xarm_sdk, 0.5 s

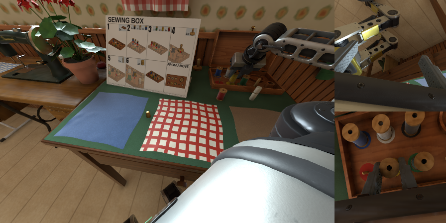R 331 -606 838, 37 -37 -85, -70 -71 0, 29. L 191 334 893, -8 -36 -93, 97 -23 0, 110. Base. Head -35 46. Camera 106 -46 1105, 57 -40 -72, -57 -82 0
right.set_servo_cartesian([330.6, -606.5, 837.5, 179.8, -31.6, -44.5])
right.set_gripper_position(224)
left.set_servo_cartesian([190.8, 334.0, 893.1, 179.8, 22.0, 76.4])
left.set_gripper_position(850)
base.move(0.0, 0.0, 0.0)
head.move(-35.1, 46.0)

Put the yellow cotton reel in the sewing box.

right.set_servo_cartesian([330.0, -605.9, 823.9, 179.8, -31.6, -44.5])
right.set_gripper_position(193)
base.move(-0.1, 0.0, 0.0)
